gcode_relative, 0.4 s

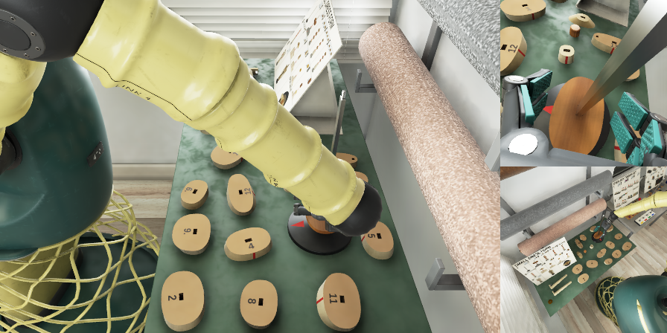R 699 5 81, -16 70 -69, 97 22 0, 91. Base. Camera 678 -607 698, -16 73 -66, 98 22 1

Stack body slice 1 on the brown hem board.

G91 G1 X8.8 Y-56.6 Z24.3 A-0.5 B-0.1 C0.9 S91.1
